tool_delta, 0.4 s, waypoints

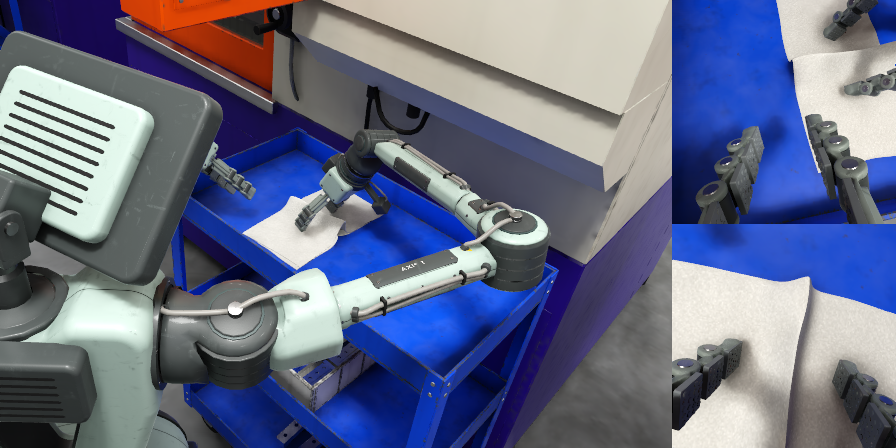R 28 707 969, -36 88 32, 65 -1 76, 88. L -125 649 964, 57 76 31, 71 -26 -65, 40. Camera 1450, 6 60 80, 100 -10 0

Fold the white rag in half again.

R496500500501499500488 L500500501500500500500
